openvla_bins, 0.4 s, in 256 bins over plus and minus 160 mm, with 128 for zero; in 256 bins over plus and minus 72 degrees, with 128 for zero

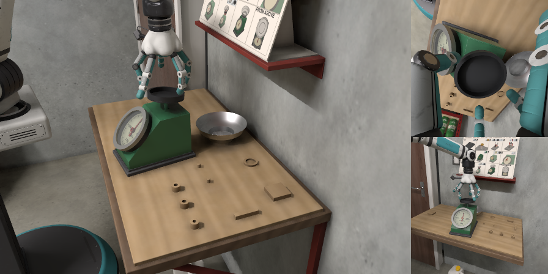R -112 -147 1012, 2 86 50, 99 5 -13, 105, tips 0 -61 146, 113 -37 129, 35 48 146, -36 48 147, -110 -36 132. Base. Camera 604, -1 -87 -50

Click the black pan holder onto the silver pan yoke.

128 128 128 128 128 128 137 128 131 128 128 128 128 124 124 128 131 124 128 128 128 128 128 128 128
